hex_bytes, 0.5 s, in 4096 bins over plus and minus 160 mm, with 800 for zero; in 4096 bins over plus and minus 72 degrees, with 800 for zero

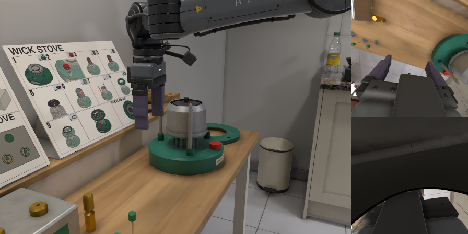R -121 180 1343, -13 99 6, 43 0 90, 12. L -57 188 659, 0 100 0, 27 0 96, 94. Base. Camera 400, 0 27 96, 100 0 0

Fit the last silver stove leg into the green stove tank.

81B802745800800800FFF800800800800800800000800800800
